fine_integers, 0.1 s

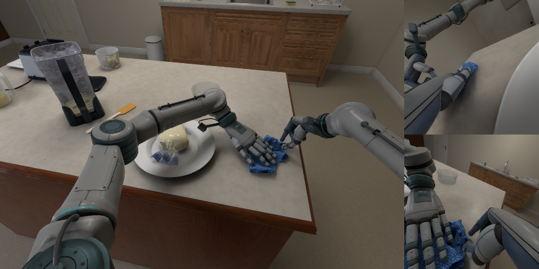R 662 119 944, -20 29 -94, 82 57 0, 6, tips 15 30 122, 15 65 123, 6 37 87, -8 31 79, -18 32 71. L 580 209 873, -1 -25 -97, 8 97 -25, 26, tips 56 -104 74, 27 -141 92, 4 -150 97, -18 -143 91, -39 -121 81. Camera 116 49 1418, 59 44 -68, 59 -81 0
66227,11906,94377,-12989,-24953,-2308,609,1473,2964,12222,1538,6461,12255,589,3685,8705,-829,3098,7879,-1801,3179,7057,57952,20929,87273,-1230,-31114,3923,2638,5583,-10376,7397,2699,-14055,9164,430,-14971,9653,-1799,-14271,9132,-3934,-12076,8066

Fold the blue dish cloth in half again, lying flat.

66066,12031,94375,-13001,-24946,-2310,550,1506,3032,12147,1521,6482,12217,590,3677,8706,-831,3074,7832,-1782,3201,7106,57970,20969,87111,-1226,-31110,3789,2426,5589,-10372,7398,2698,-13971,9282,428,-14715,9988,-1855,-14204,9151,-3983,-12043,8137
